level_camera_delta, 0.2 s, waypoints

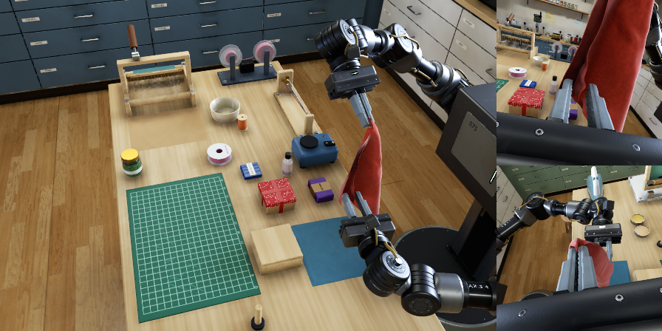R 266 614 808, 30 53 -79, -93 0 -36, 2. L 248 789 733, -17 -4 98, 98 0 17, 20. Camera 1816, 0 68 73, 100 0 0

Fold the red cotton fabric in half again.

R500500500500500500502 L500500500500500500499
